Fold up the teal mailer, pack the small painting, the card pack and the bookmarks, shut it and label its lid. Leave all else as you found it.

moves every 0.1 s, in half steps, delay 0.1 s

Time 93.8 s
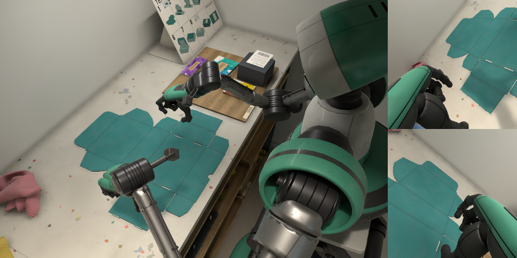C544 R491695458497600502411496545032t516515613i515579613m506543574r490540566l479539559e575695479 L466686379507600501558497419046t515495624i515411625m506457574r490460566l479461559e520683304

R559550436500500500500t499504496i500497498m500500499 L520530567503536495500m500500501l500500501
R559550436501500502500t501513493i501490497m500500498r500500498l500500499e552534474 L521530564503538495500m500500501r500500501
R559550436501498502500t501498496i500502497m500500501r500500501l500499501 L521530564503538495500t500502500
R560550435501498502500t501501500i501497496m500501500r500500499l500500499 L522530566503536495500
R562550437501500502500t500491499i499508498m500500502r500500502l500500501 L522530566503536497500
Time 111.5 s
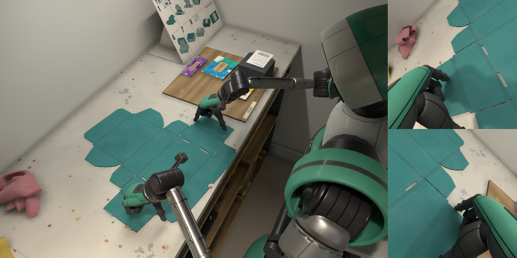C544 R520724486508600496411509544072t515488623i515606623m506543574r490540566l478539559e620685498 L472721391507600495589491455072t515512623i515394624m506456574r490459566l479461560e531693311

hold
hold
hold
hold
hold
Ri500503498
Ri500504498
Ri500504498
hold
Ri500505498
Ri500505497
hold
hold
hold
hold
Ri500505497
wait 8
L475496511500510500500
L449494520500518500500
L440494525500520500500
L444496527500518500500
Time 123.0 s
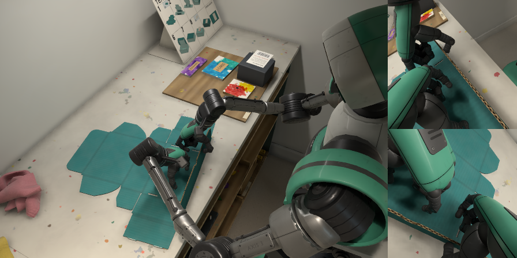C544 R509719445524597493408525529030t516516607i516579607m506543574r490540566l479539559e593696478 L496723424518598491455500411045t517494623i515413624m506456574r490460566l479461560e518691340

R518490493510496533500 Lt495493499
R522492495510500536500 Li500505501
R525496495508500538500 Lt496494500
R526498494509500535500 Li500504501
R526502494509500532500t500496498 L502520499t496495500
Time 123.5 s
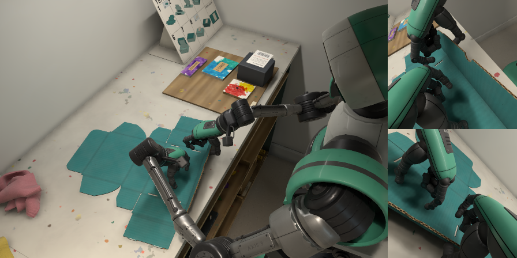C544 R513717444494600503404494527030t516516607i516579607m506543574r490540566l479539559e606698482 L496723424518598492455501411043t516494623i515414624m506456574r490460566l479461560e518691340

R519508494505500525500 L502508499i501502500
R513512497503500516500t500498499 L500494497500498497500i501501500
R511512498503500510500t500499500 L492484497500490497500t498496500
R513512497503500510500t500501500 L482478494502482499500t501501501i500497500
R513512497503500510500t500501500 L475482492500478500500t502505500i499496499
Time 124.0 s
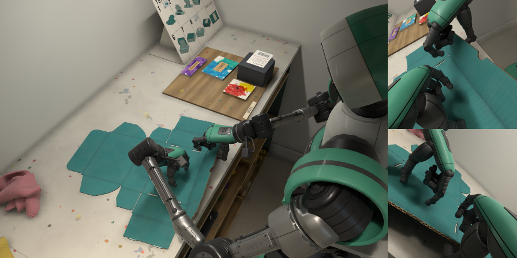C544 R517719443473596509408471526031t516515607i516579607m506543574r490540566l479539559e621699484 L495721423520598492460501408039t513490623i516415624m506456574r490460566l479461560e518691338

R512510495502500509500t500501500 L475488492500476500500t502506500
R506508498501500504500t500499500 L484494493i500498500
Rt500499500 L495498497500496500500
hold
hold
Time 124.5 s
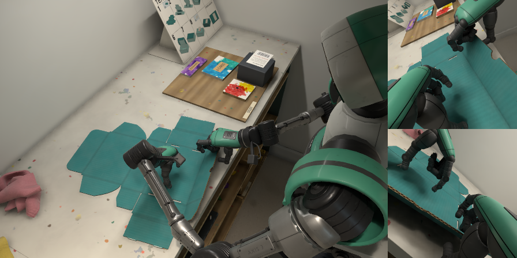C544 R519721442468594510409466526031t516515607i516579607m506543574r490540566l479539559e624699484 L491719422521598495472501404047t515496623i515411624m506456574r490460566l479461560e518690336

hold
R503500500 L501500502 B500499502
R506500500500502500500 L504502505500502500500 B501498505
R508500503500504500500 L507502508500504500500 B502497508
R511500504500506500500 L506500510500504500500 B503495512
R514500504500506500500 L508500509500506500500 B504494515
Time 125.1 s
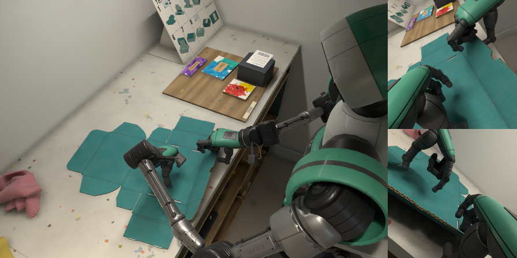C544 R519721442468594510409466526031t516515607i516579607m506543574r490540566l479539559e623699484 L491719422521598495472501404047t515496623i515411624m506456574r490460566l479461560e518690337

R515500505500506500500e508498503 L510500512500508500500 B505493517
R515500505500508500500e508498503 L512500514500508500500 B505493519
R518500506500508500500 L513500515500508500500 B505492521
R520500504500508500500 L513498512500508500500 B506492521
R520502504500510500500 L515498514500508500500 B506491521
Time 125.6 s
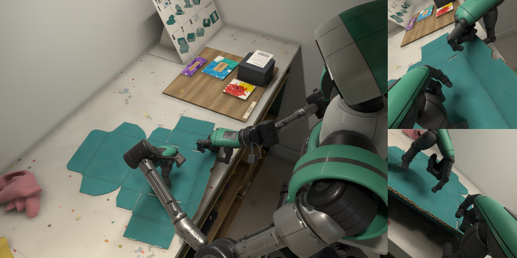C544 R519720442468594510409466526031t516515607i516579607m506543574r490540566l479539559e617699491 L491719422521598495472501404047t515496623i515411624m506456574r490460566l479461560e521690339

R518502506500510500500 L511500516500508500500 B506491521
R518500506500508500500 L512502514500508500500 B505492521
R517500504502506499500 L510500512500508500500 B505493519
R514500501502506499500 L511498509500506500500 B504494517
R510498502500506500500 L508498509500504500500 B504495514
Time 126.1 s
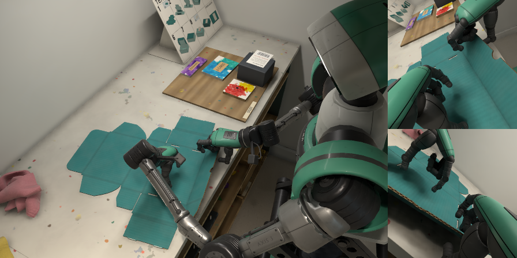C544 R519721442468594510409466526031t516515607i516579607m506543574r490540566l479539559e613699495 L491719422521598495472501404047t515496623i515411624m506456574r490460566l479461560e523690341

R508498503 L507500508500504500500 B503495511
R507500502500502500500 L504500505500504500500 B502497508
R504500502500502500500 L504500502
hold
hold
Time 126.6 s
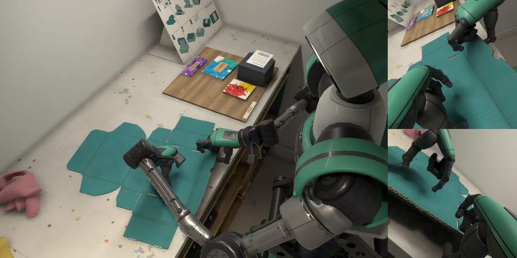C544 R519721442468594510409466525031t516515607i516579607m506543574r490540566l479539559e610699497 L491719422521598495473501404047t515496623i515411624m506456574r490460566l479461560e524690341

R500500500
hold
hold
hold
R499498498 L500516500
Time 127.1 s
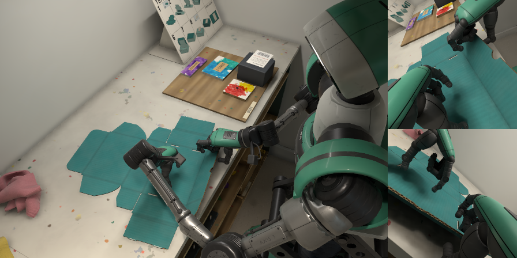C544 R519721442468594510409466526031t516515607i516579607m506543574r490540566l479539559e610700497 L491719422521598495473501404047t515496623i515411624m506456574r490460566l479461560e524690341

R497496500499500498500 L500530503
R494494500499500496500 L500530503
R496494498 L498522501
R497494500500500497500 L502524499t497499500
R493494501498500494500 L503530497
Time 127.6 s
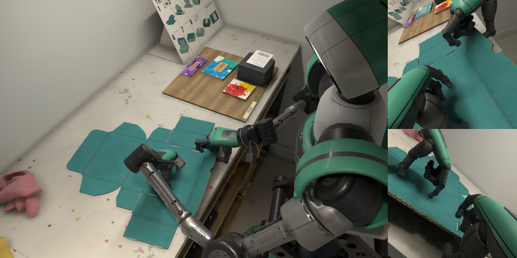C544 R518719441469595510409468526031t516515607i516579607m506543574r490540566l479539559e608700496 L490723423520598495473500404048t517497623i515411624m506456574r490460566l479461560e525691342

R480488504496500483500 L503532497t496499500
R465480509492500470500 Lt496499500
R461482510490500464500 Lt495498500i500499500
R459488511490500464500
R458492510490500464500t500501500 L502532496
